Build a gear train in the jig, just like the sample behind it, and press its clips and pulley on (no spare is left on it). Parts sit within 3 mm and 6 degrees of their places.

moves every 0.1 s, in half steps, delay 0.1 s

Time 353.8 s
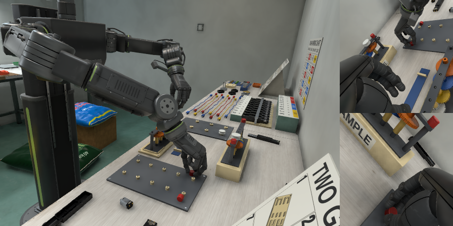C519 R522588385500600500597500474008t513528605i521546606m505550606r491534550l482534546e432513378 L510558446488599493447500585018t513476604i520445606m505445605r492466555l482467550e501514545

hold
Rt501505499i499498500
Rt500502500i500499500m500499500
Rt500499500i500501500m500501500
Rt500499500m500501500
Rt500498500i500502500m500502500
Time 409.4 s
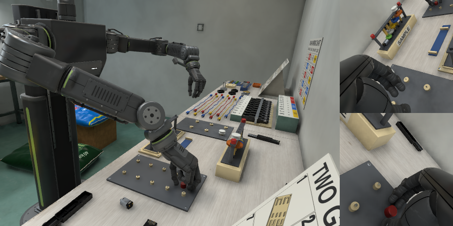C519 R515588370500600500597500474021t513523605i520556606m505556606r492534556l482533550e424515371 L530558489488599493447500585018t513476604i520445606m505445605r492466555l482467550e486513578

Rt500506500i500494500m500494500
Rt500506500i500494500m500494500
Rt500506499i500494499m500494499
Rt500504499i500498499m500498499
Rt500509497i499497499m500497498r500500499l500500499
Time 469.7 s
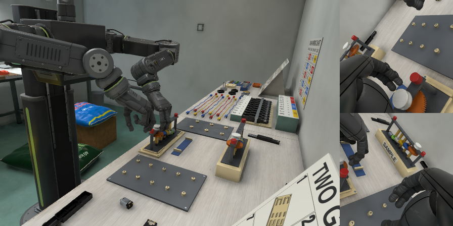C519 R483559390499599511600500508026t512520605i520559605m505558605r492533555l482533550e391501359 L495571423500600501429499571040t513487604i520434606m506434606r492467555l482467550e500515512

R495494506498500497500 L497468502e500474497
R494494505499500496500e498498501 L498454501e500456497
R491492504498500494500e489504498 L500442503e500442500
R489492505497500492500 L503436510e500442507
R488488507497500492500 L505436524499500498500e502450523
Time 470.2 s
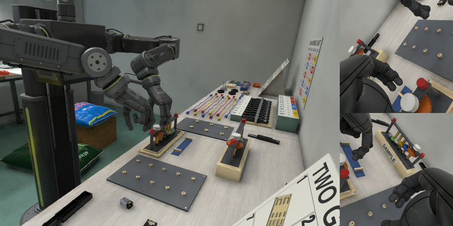C519 R483559390501599510600498508026t512520605i520559605m505558605r492533555l482533550e389501359 L495565423500600501429499571040t513487604i520434606m506434606r492467555l482467550e500509512

R488488507497500492500 L512448543498502497500e507466547
R488486507497500492500 L518460561495504496500e511480572
R489486508496500491500 L525472578494506495500e511488589
R487488509496500491500 L528482586492508493500e509496603
R486488508497500490500 L529488590492508493500e503500609
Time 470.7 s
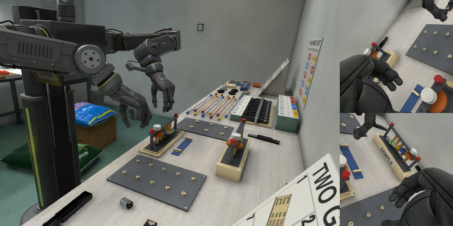C519 R481557391507599508599493508026t512520605i520559605m505558605r492533555l482533550e385503358 L497555431502600498430502572040t513487604i520434606m506434606r492467555l482467550e502502522

R485488506498500491500 L528492591492508493500
R485488506498500491500 L528490591492508493500
R486488505497500492500 L529490593492508493500
R486488508496500491500 L529490593492508493500
R486488505496502491500 L529492593492508493500
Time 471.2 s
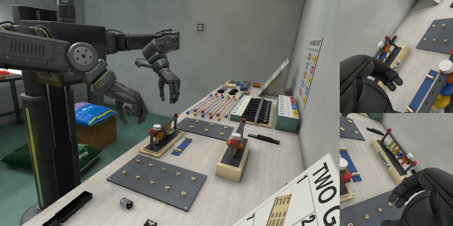C519 R478554392513599506599487509026t512520605i520559605m505558605r492533555l482533550e381504358 L503553448507600493435510575040t513487604i520434606m506434606r492467555l482467550e501503543

R486488508496502491500 L530490592492508493500
R485488506497500492500 L530490592492508493500
R485486506497500492500 L530490592491506494500
R486486505498500491500 L529490590491506494500
R488488507498500491500 L526490583492506493500
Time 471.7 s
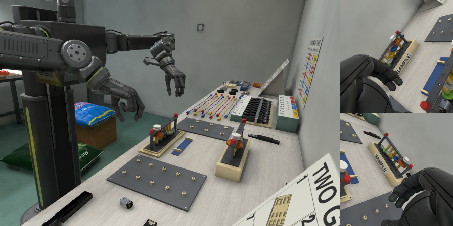C519 R476552392518598504598481508026t512520605i520559605m505558605r492533555l482533550e377505358 L509551465511599487440517578040t513487604i520434606m506434606r492467555l482467550e494505565

R489490505497500492500 L524490574494506495500
R489492505498500494500 L519492560494506495500
Rt500498500i500502500m500503500 L517494550t500502500i500498500m500498500
R492496503499500496500t500492500i500508500m500508500 L511496539t500508500i500492500m500492500
Rt500487500i500513500m500513500 L507496527499502498500t500513500i500487500m500487500
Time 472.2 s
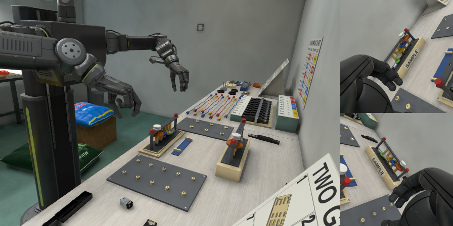C519 R474550393523597502597477509027t512520605i520559605m505559605r492533555l482533550e374506358 L514550479513597481443523579041t513487604i520434606m506434606r492467555l482467550e484507580

R496498501t500483500i500516500m500516500 Lt500517500i500483500m500484500
Rt500482500i500517500m500518500 Lt500517498i499486499m500484499
Rt501482498i500517499m500518500 L500498503t500511498i500491498
Rt501487498i500512499m500513500 Li500496499
Lt500502500
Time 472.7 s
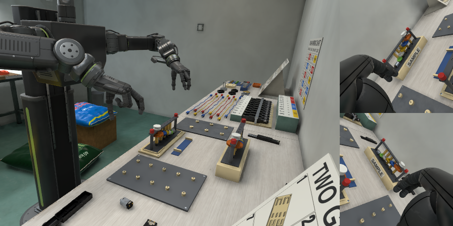C519 R474550393524597502597475509074t512496605i520583606m506583605r492533555l482533550e373506358 L515549482514597481444524579081t513509603i520414605m506412605r492467555l482467550e481508583

hold
hold
hold
Ri500501500 L497500500
hold
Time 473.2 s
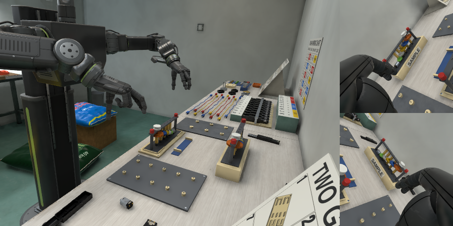C519 R474550393524597502597475509081t513489603i520588605m506589605r492533555l482533550e373506358 L515549482514597481444524579081t513511603i520411604m506411605r492467555l482467550e481508583

hold
hold
hold
hold
hold
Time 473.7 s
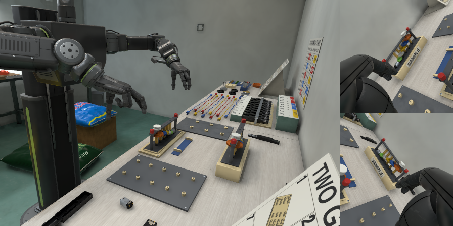C519 R474550393524597502597475509081t513489603i520589604m506590605r492533555l482533550e373506358 L515549482514597481444524579081t513511603i520411604m506411605r492467555l482467550e481508583

done
